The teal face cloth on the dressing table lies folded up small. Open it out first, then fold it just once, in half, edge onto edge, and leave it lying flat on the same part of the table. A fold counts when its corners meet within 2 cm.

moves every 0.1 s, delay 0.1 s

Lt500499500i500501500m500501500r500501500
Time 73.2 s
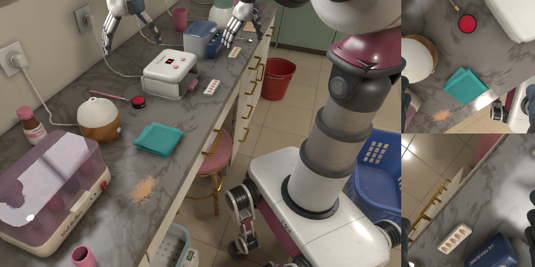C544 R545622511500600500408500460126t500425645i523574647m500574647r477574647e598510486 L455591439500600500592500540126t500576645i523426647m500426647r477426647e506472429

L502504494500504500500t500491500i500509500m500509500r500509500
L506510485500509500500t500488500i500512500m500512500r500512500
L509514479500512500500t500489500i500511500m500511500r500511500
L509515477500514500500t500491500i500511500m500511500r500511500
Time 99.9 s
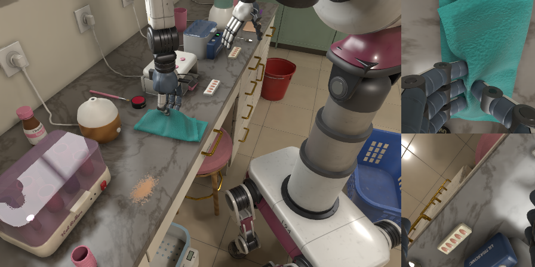C544 R545622511500600500408500460126t500425645i523574647m500574647r477574647e598510486 L478641426499600498465498406004t500512645i523492646m500490648r477492646e482503430

hold
L497495492502500499500e496496494
L494488479506500498500
L492486469510500496500
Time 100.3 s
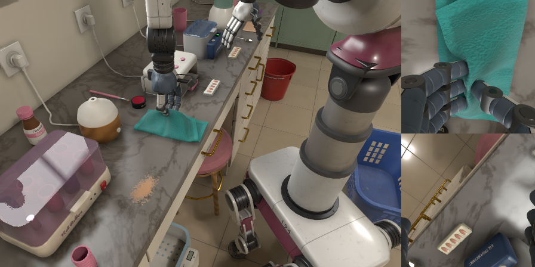C544 R545622511500600500408500460126t500425645i523574647m500574647r477574647e598510486 L477640424500600500465500406004t500512645i523492646m500490648r477492646e483503431

L491490465513500495500
L490498465513500495500
L490505466513500495500
L489511468512500495500t500498499r500499500
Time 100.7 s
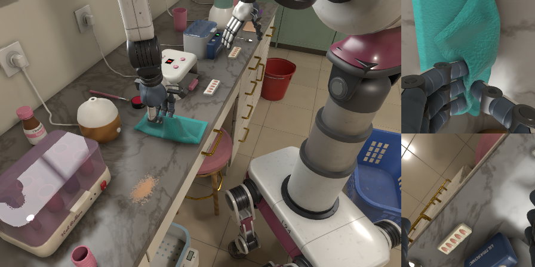C544 R545622511500600500408500460126t500425645i523574647m500574647r477574647e598510486 L473637408508598521466522409004t500512645i523492646m500490648r477492646e465501401

L489517469512500496500
L489521470511500496500
L490523472510500496500
L493517480507500497500t500498499r500501500
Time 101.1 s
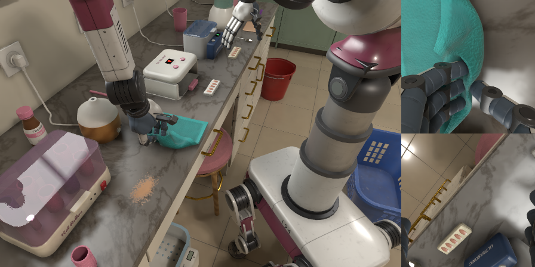C544 R545622510500600500408500460126t500425645i523574647m500574647r477574647e598510486 L469645396514592537468539414004t500512644i523492646m500490648r477491646e458512374

L497508490t500497499i500501500m500505498
L499502499501500500500
L500500501
hold
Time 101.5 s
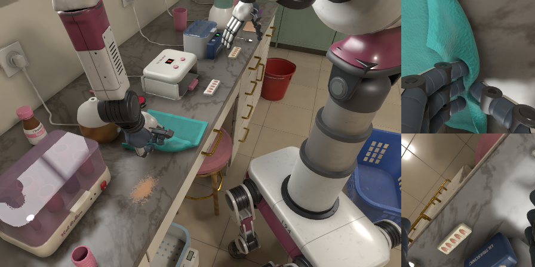C544 R545622510500600500408500460126t500425645i523574647m500574647r477574647e598510486 L468647393515591540468543415004t500511644i523492646m500490648r477492646e458515372

hold
L500499500t500499500i500499500m500503498r500499500
L500499499t500504501i500494501m500498499r500494501
Lt500509501i500489501m500492499r500489501
L500499499t500510501i500489501m500491499r500489501
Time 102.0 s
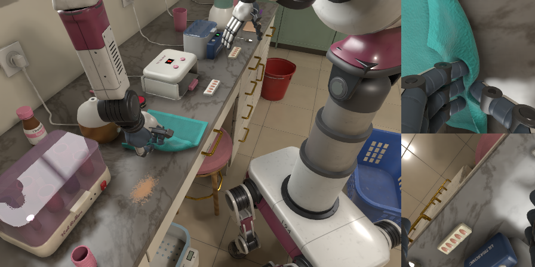C544 R545622511500600500408500460126t500425645i523574647m500574647r477574647e598510486 L468647393515591540468542415006t500513645i523490646m500489647r477489646e458515372

L499499499t500508500i500492500m500492499
L499499499r500496500
L500496499499500500500m500498500
L500491498497500501500
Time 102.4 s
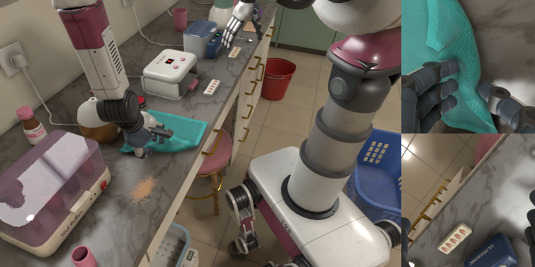C544 R545622511500600500408500460126t500425645i523574647m500574647r477574647e598510486 L468647393515591539468542415023t500521645i523481647m500480646r477480647e458514373

L499488498495500502500
L499485498494500502500
L499484497494500502500
L499485497494500502500e505481510
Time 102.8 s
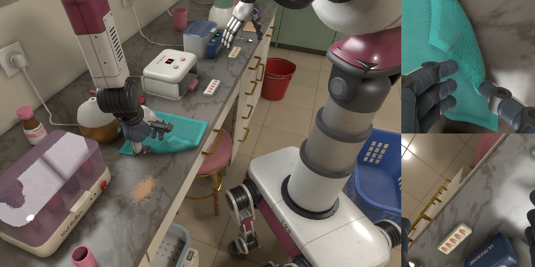C544 R545622511500600500408500460126t500425645i523574647m500574647r477574647e598510486 L467641392512594533467535412024t500522645i523480647m500480647r477480647e459506379

L498488497492500504500e506482513
L499491496488500505500e507485523
L500493497485500505500e511488542
L500494497484500506500e515493556
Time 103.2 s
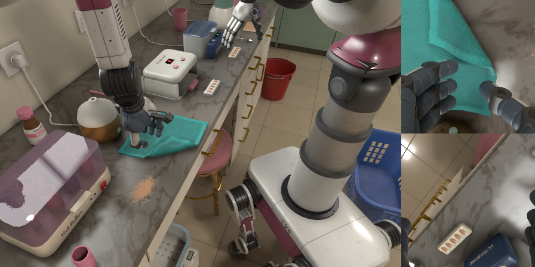C544 R545622510500600500408500460126t500425645i523574647m500574647r477574647e598510486 L467637390508597522466523409024t500522645i523480647m500480647r477480647e461501384

L501497498488500505500e514498547
L501499499494500502500
hold
hold
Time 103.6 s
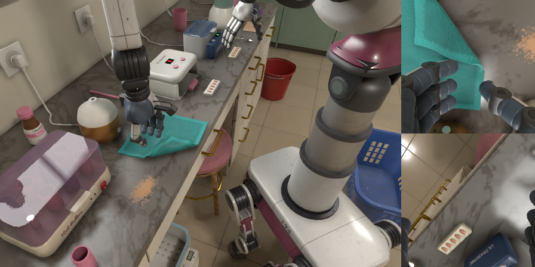C544 R545622511500600500408500460126t500425645i523574647m500574647r477574647e598510486 L467635389502600505465505406024t500522645i523480647m500480647r477480647e466499401

L501500501500499500500t500501500i500499500m500499500r500499500
L505502506499493500500
L510505511497486500500
L513506514496483500500
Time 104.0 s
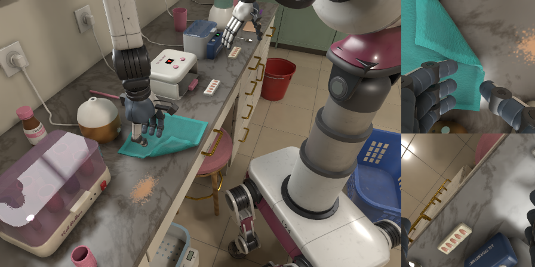C544 R545622510500600500408500460126t500425645i523574647m500574647r477574647e598510486 L468636390501600504472504404025t500522645i523479647m500479647r477479647e467500406

L513506514496482500500
L513506513496482500500
L513506513496483500500
L513506514496483500500
